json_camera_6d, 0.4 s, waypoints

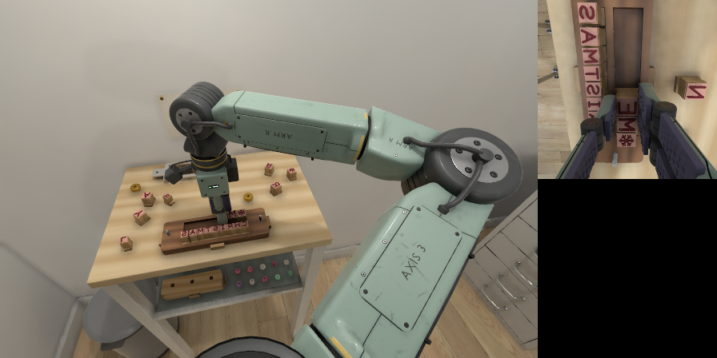R -107 73 540, 0 73 68, -20 -67 71, 21. Base. Camera 475, 0 -73 -68
{"arm": {"position": [-0.107, 0.073, 0.540], "rotation": [-0.979, 0.140, -0.149, -0.204, -0.669, 0.715], "gripper": 0.021}, "base": [0.000, 0.000, 0.000]}

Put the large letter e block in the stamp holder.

{"arm": {"position": [-0.104, 0.073, 0.541], "rotation": [-0.979, 0.139, -0.149, -0.204, -0.669, 0.715], "gripper": 0.018}, "base": [0.000, 0.000, 0.000]}
